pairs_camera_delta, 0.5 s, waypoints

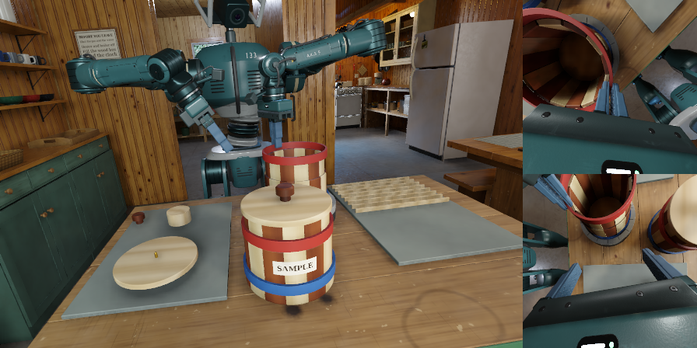R -92 -80 691, 55 74 38, 24 29 -92, 110. L 44 -89 807, 8 94 32, -51 -23 83, 5. Base. Camera 372, -8 -94 -32

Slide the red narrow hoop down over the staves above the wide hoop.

L: position x=-1 y=+4 z=+1 rotation rx=-0.1 ry=+0.0 rz=+0.0 grip=-5 | base forward=+0 left=+0 turn_left=+0.0
